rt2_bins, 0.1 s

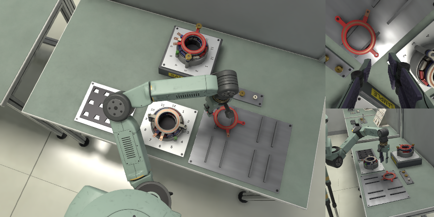R 642 -111 136, -1 1 -100, -71 70 1, 34. Base. Camera 246 -37 1193, 30 11 -95, 33 -94 0

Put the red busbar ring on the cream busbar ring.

0 137 110 124 128 128 128 183 128 128 128
